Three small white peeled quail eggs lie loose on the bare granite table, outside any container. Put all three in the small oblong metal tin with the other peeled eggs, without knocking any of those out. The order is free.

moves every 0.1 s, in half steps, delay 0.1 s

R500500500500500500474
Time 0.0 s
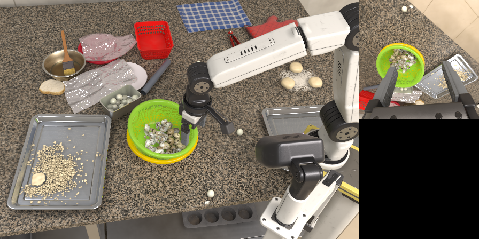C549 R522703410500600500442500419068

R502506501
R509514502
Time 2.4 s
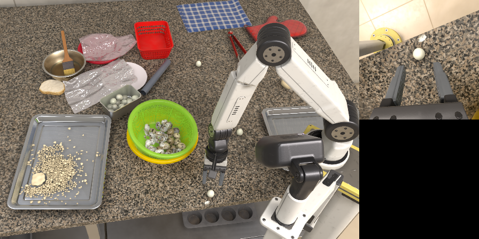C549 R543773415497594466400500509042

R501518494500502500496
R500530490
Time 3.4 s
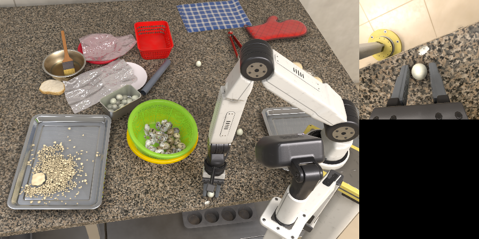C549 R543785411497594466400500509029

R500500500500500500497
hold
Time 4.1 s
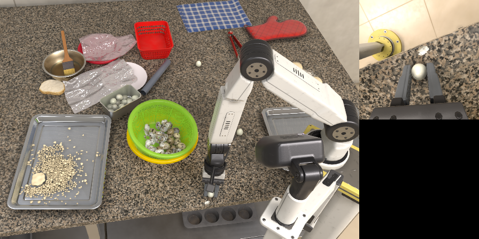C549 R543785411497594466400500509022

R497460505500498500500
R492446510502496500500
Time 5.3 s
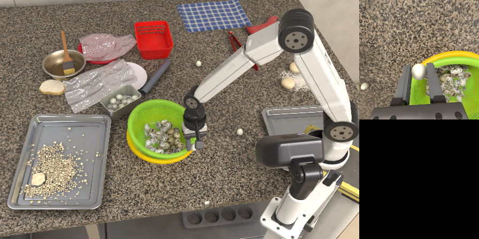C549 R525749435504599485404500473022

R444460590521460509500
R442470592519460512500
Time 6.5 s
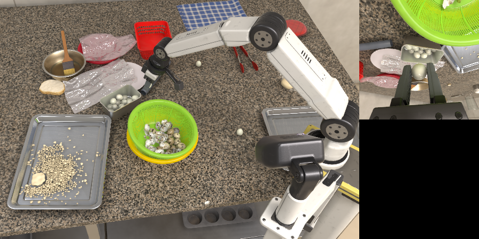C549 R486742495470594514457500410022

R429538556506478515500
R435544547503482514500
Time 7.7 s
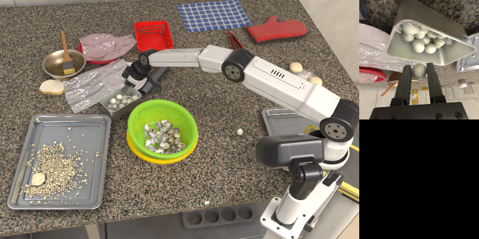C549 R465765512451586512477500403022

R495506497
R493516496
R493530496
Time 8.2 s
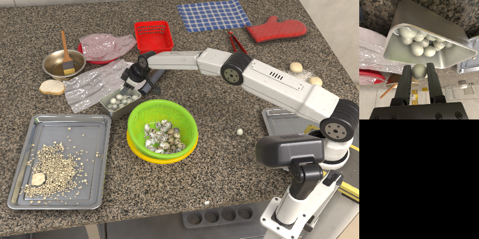C549 R463768512451587512477500403022

R498530499
R500520500
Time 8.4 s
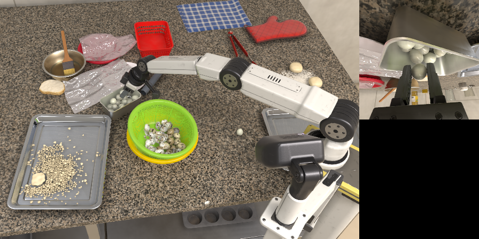C549 R463773511451587512477500403022

R500514500500500500514
R500506500500500500509
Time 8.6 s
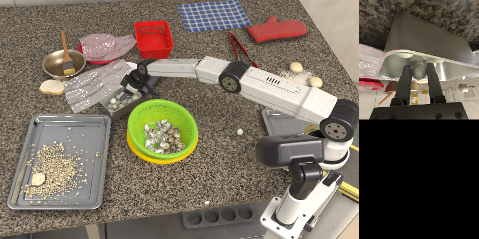C549 R463775511451587512477500403022

hold
hold
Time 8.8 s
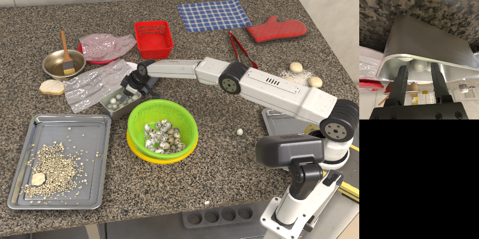C549 R463776511451587512477500403031

hold
hold
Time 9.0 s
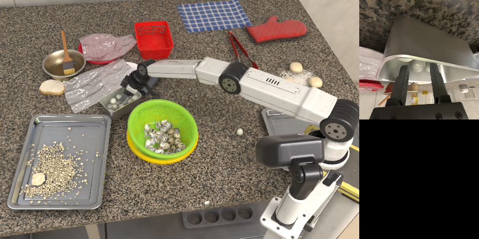C549 R463776511451587512477500403031

R500490500
R500478500
R502460500
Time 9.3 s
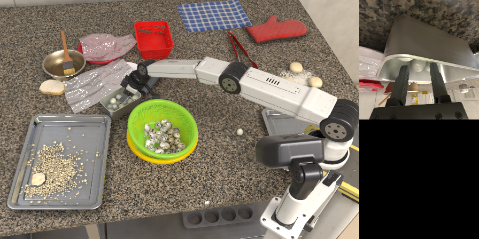C549 R463774511451587512477500403031

R508442498500496498500
R529428493498490492500
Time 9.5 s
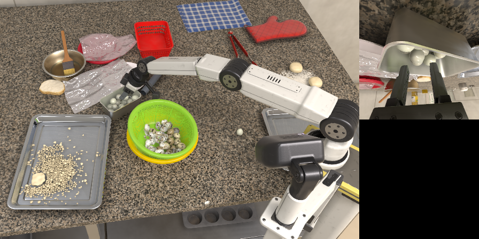C549 R463771511451587512477500403031

R552424487497486488511
R573426480496480484500
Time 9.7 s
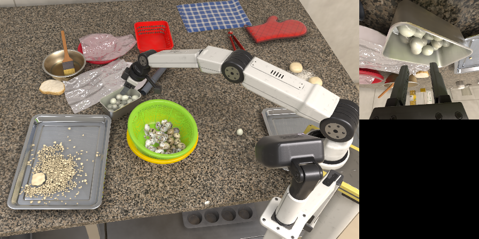C549 R466764510453588510481500402031

R588434474497474480500
R600446470499470478500
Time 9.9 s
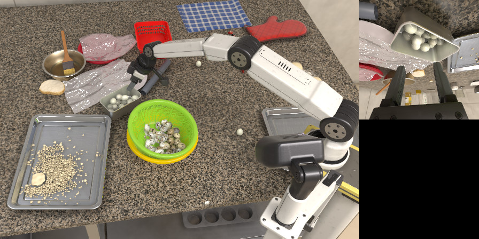C549 R473755509457590506487500401042

R605460464500468475500
R607474459500466475500
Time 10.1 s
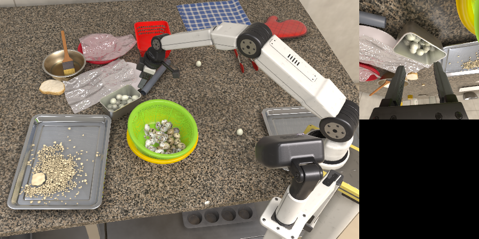C549 R484749505464593501498500400042

R609486457502466475500
R611500457506464472500
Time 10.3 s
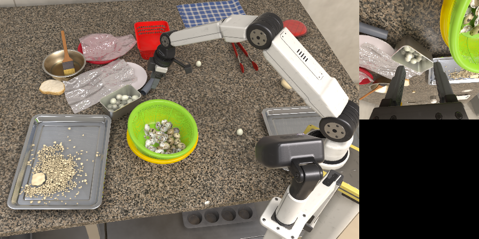C549 R498746500474597497514500401042

R609508457507464471500
R607516458508464473500
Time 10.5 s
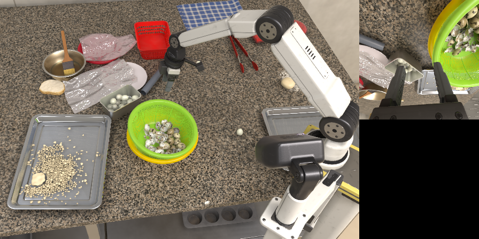C549 R510746495485599496527501404042

R605524458510462473500
R604530460512462474500
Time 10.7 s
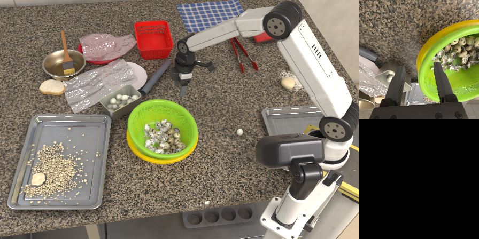C549 R518747492492600498536501407042

R602532461513464476500
R602536461513466478500
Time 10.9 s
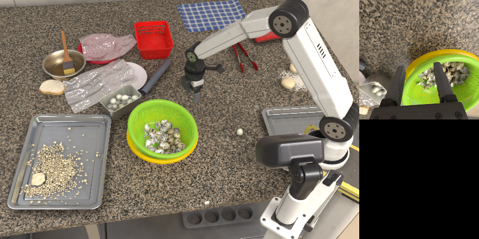C549 R530750488501600502549501413042

R600540463515466478500
R599544466516470482500
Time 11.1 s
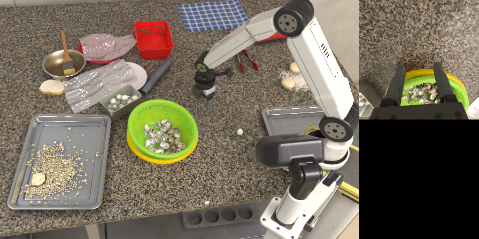C549 R543755482511599509562500422042

R595546469515472484500
R582544472511476487500
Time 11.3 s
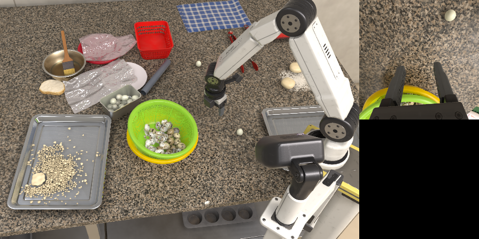C549 R554760479516597516571501429042

R569540477510482489500
R558538484509486494500
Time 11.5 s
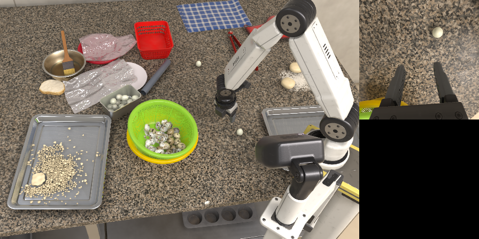C549 R560764477518596520575500434042

R547538491507488494500
R532532496505492497500
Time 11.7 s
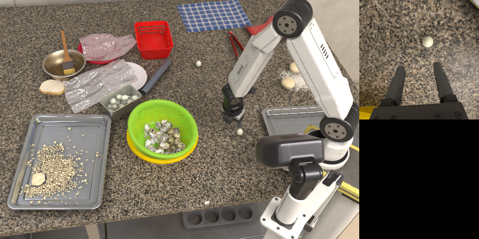C549 R567768475519595525579500438042

R518524500
R509514502502498500500
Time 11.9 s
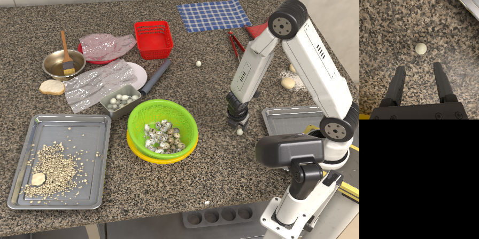C549 R571771474520594527581500441042

R502506501
hold
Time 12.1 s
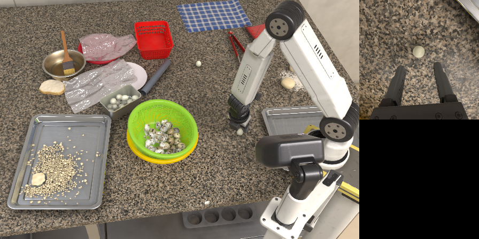C549 R572773474520594528581500442042

hold
R501508504500500500497
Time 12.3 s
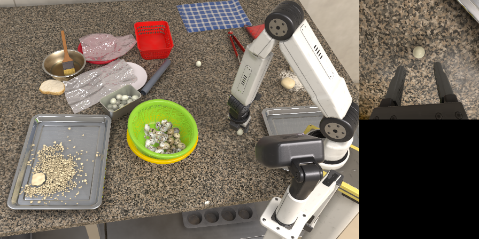C549 R572773474520594528581500442042

R504518507500500500496
R507530511
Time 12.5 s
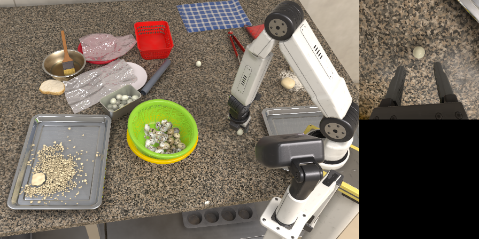C549 R572774475520594528581500442038

R509540512500500500497
R507542513
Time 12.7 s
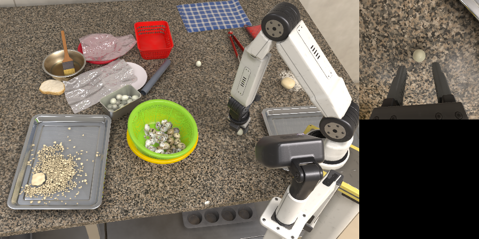C549 R573778476520594528581500442035

R507534511500500500497
R506522507
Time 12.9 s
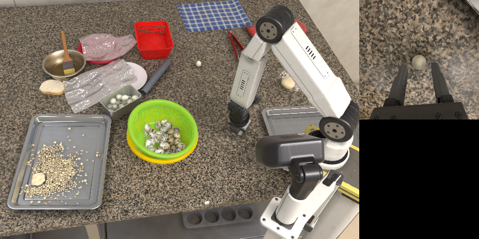C549 R574782477520594528581500442035

R503514505500500500497
hold
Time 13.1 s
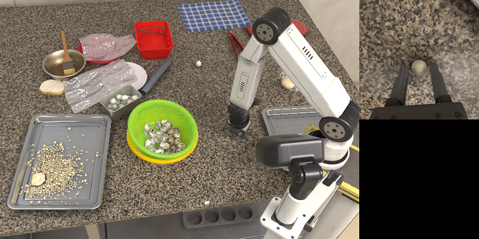C549 R574784478520594528581500442032

R500502500500500500497
hold
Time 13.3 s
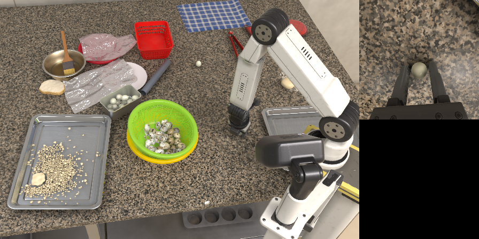C549 R574785478520594528581500442029

R500500500500500500497
hold
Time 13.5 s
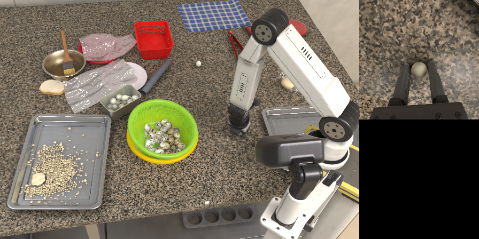C549 R574785478520594528581500442026

R500500500500500500497
hold
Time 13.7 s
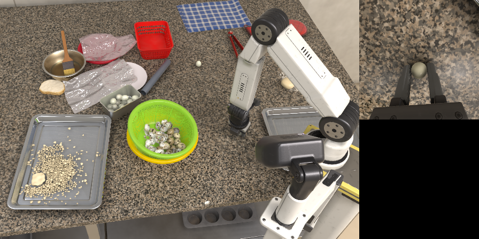C549 R574785478520594528581500442023

hold
R500490500
R498478500
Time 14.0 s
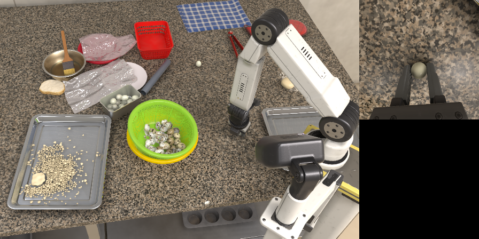C549 R574785478520594528581500442022

R494458501500498500500
R486442503500492500500
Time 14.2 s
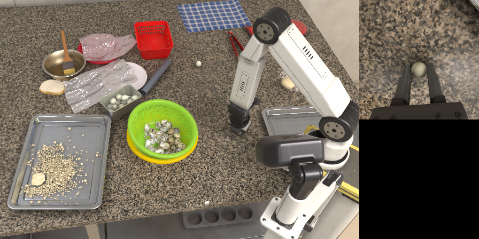C549 R574782478520594528581500442022

R464432511502486500500
R443430518501480498500
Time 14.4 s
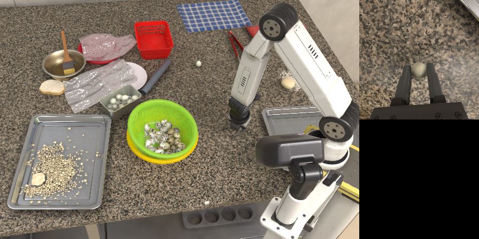C549 R573777478519594528583500444022

R422432525501472498500
R408436529504466499500
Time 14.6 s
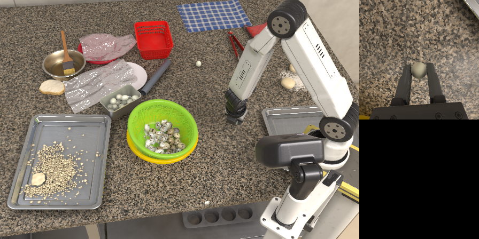C549 R565767481517594531588500452022

R402442530504460499500
R398446529503458497500
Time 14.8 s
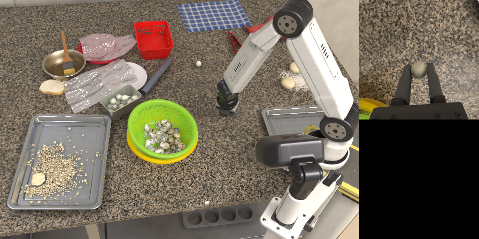C549 R557762483514593533592500461022

R396450529504456499500
R396454529506454499500
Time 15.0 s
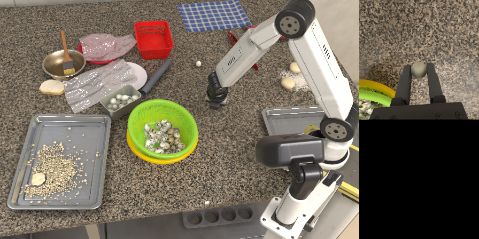C549 R543755487508593537598500479022

R394460528506452501500
R391466526506452501500
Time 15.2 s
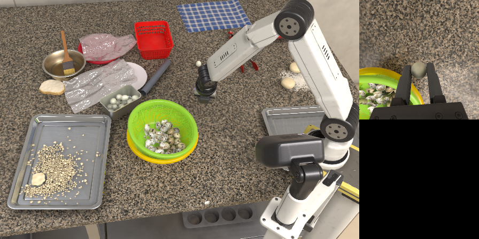C549 R535751490503592539600500492022

R391474526506452501500
R389480527504452501500
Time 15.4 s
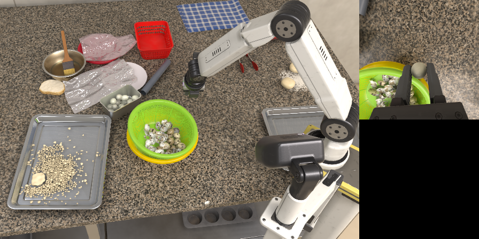C549 R520747493494591541599500514022

R389490525505454503500
R386500524505454503500
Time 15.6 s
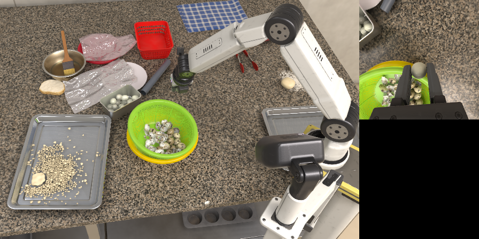C549 R511745495489590541596500527022

R386512522505454503500
R387522519505456503500
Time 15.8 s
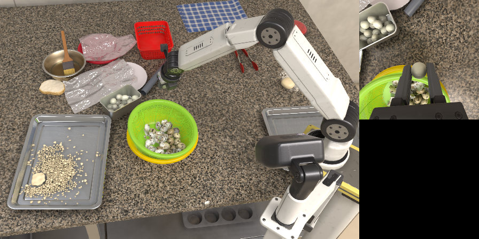C549 R499745498481590540590500543022

R391532516505458503500
R394540513505460503500
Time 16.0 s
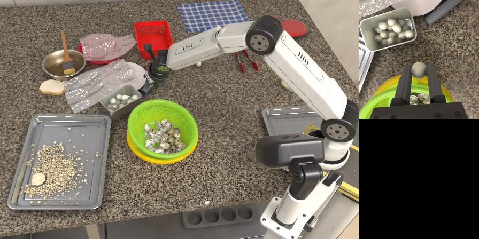C549 R487747500474589538582500557022

R404546513503466503500
R418548510503474503500
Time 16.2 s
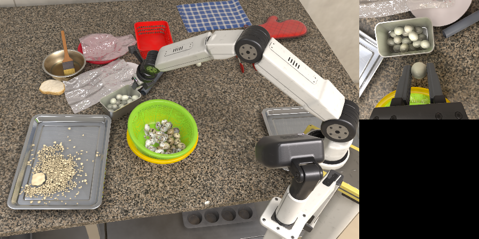C549 R473752502466588534570500571022

R432546508501480504500
R448542506500484502500
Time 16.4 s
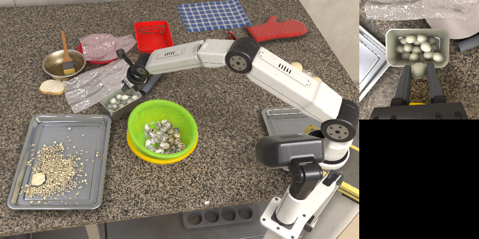C549 R464757503462587532564500577022

R466534504500490502500
R482524500500494502500
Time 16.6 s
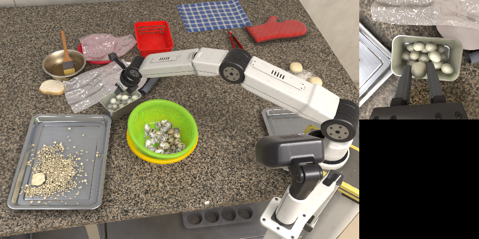C549 R460761503461587530560500580022

R492514500
hold
